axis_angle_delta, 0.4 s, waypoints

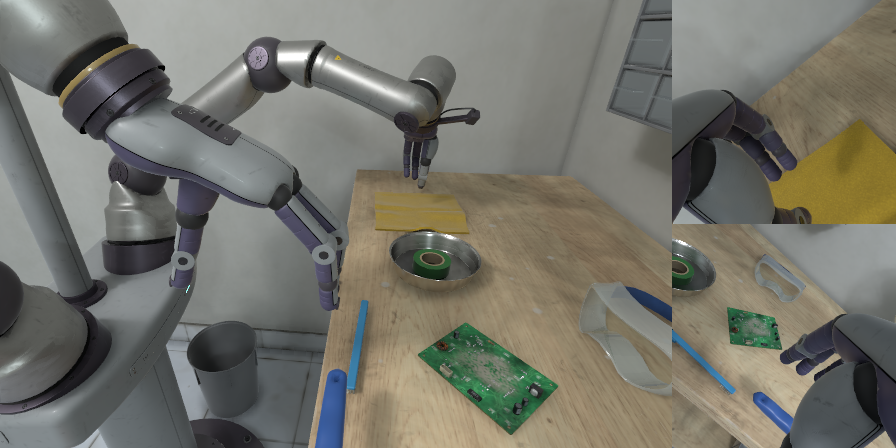R 381 -278 188, 0 0 -100, 100 2 0, 106, tips 16 -12 136, 28 115 137, 5 116 138, -18 116 134. L 646 260 70, -1 0 -100, -13 -99 1, 34, tips 17 -26 137, 25 -77 138, 5 -77 138, -14 -77 134. Camera 453 -533 372, 0 88 -47, 100 0 0

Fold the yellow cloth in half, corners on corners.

right position: 0.0 0.0 0.0; rotation: -0.97 0.23 0.00 0.1
left position: 0.4 5.1 0.0; rotation: 0.77 -0.64 0.02 0.2; gripper: 3.4; thumb: 0.0 0.0 0.0; index: 0.0 0.0 0.0; middle: 0.0 0.0 0.0; ring: 0.0 0.1 0.0
